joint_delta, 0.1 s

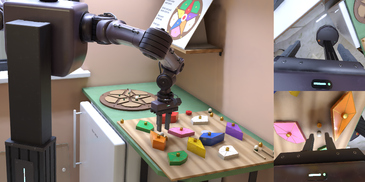R joints 86 130 -117 127 -64 -16 32, 152 -467 57, 0 -1 -100, -77 63 0, 31. L joints -9 139 43 123 -77 53 154, 359 216 415, 0 0 -100, 0 -100 0, 110. Torso joints 841. Base. Camera -1447 -763 755, 92 24 -32, 27 -96 5

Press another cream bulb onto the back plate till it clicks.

R502490487492511495501500 L500500501500500500500500 B500500500
